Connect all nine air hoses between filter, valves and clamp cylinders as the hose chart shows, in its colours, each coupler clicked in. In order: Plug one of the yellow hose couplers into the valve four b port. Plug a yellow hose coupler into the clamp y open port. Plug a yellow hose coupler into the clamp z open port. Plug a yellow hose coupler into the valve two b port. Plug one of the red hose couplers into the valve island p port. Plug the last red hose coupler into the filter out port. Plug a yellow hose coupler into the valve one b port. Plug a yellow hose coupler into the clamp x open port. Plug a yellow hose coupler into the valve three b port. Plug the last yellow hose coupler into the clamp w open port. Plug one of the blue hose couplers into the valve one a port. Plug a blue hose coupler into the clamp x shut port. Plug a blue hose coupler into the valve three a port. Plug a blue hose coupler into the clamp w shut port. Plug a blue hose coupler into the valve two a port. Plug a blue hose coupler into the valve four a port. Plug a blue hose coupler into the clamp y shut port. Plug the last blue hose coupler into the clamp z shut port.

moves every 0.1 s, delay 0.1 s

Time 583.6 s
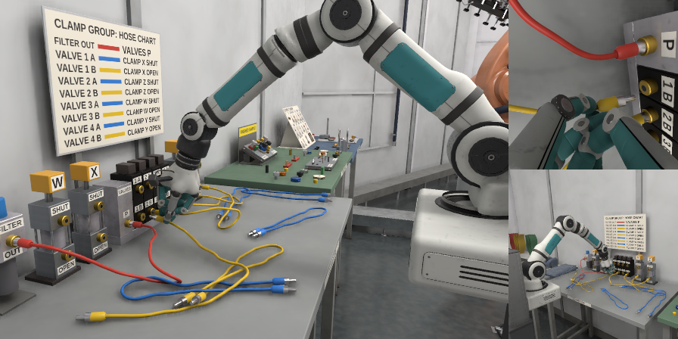C512 R443582486467594507493490599013t500492646i480507593m515522647r495507648l512504624e543468449

R497497502497495495500
R497497501497495496500
R497498501499497497500
R498498501
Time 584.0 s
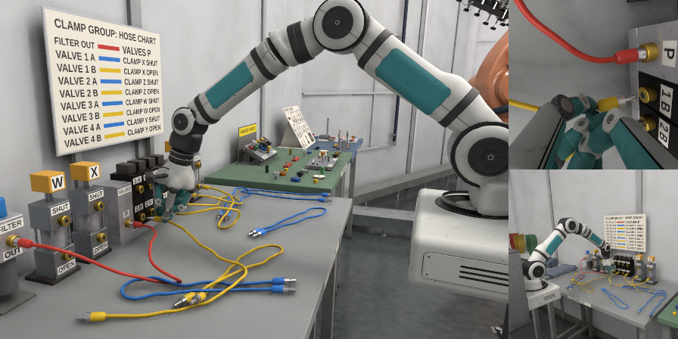C512 R442582486473596501485494599013t500492646i480507593m515522647r494507648l512504624e541472451

hold
R501499501
hold
hold
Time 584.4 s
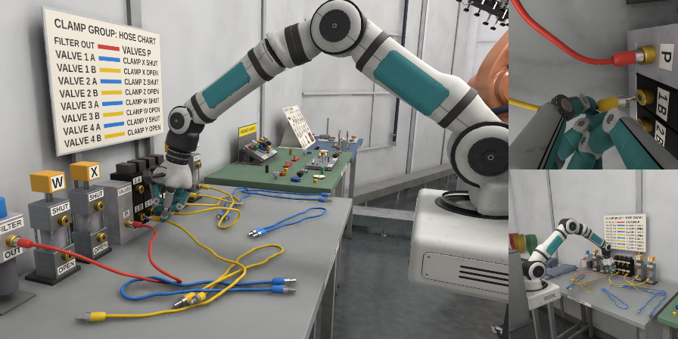C512 R441582486474596502485494599013t500492646i480507593m515522647r494507648l512504624e540472451

hold
hold
R500499501
R500499502
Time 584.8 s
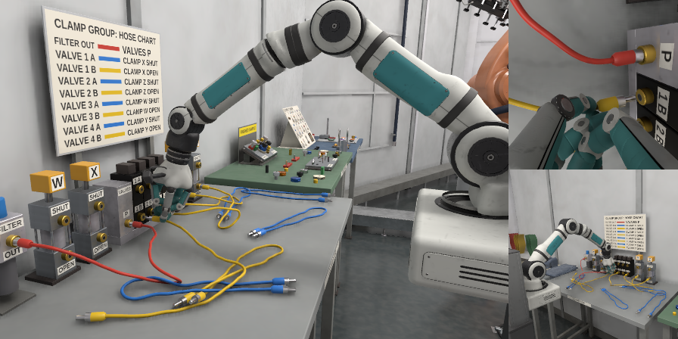C512 R441582486474596502485494599013t500492646i480507593m515522647r494507648l512504624e540472451

R499499503
R499499503
hold
hold
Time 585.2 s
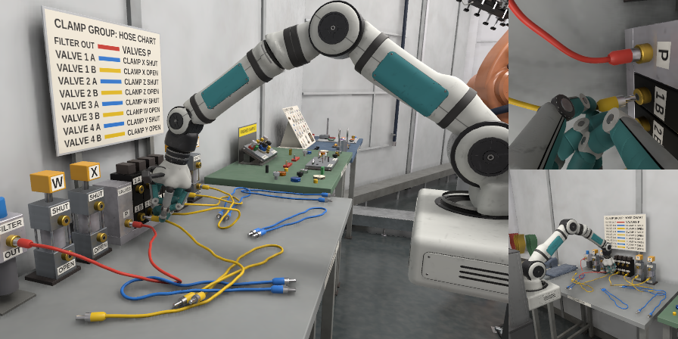C512 R440582487474596502485494599013t500492646i480507593m515522647r494507648l512504624e540473451

hold
R500499501
hold
R499499502
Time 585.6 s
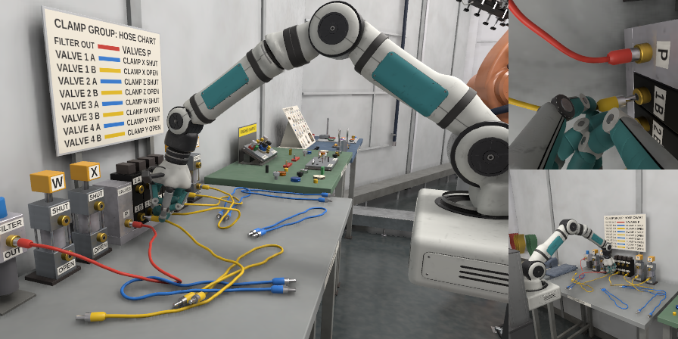C512 R440582487474596502485494599013t500492646i480507593m515522647r494507648l512504624e540473451

R499499502
R499499501
R499499501m500499500
R499499501
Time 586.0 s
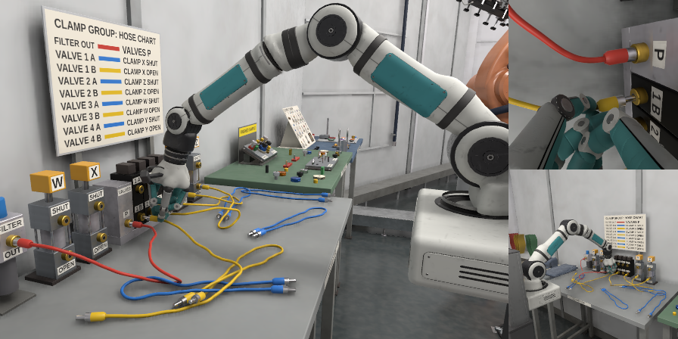C512 R439582488474596502485494599013t500492646i480507593m515522646r494507648l512504624e539474452

R499499501
Rm501499500
hold
Rm502499501
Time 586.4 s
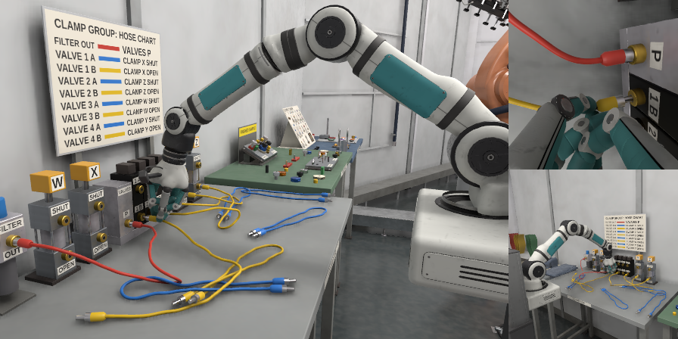C512 R438582488474596502485494599013t500492646i480507593m515522646r494507648l512504624e539475452

hold
Rm503499501
Rm502498500
Rm502497499
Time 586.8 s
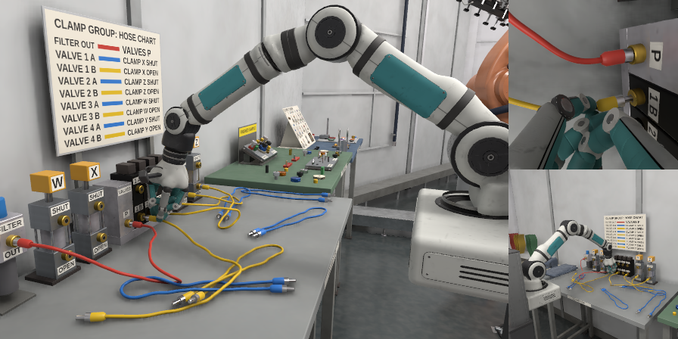C512 R438582488474596502485494599014t500492646i480507593m516522648r494507648l512504624e539475452

Rm501497498
Rm500496497
Rm500496497
Rm499496497
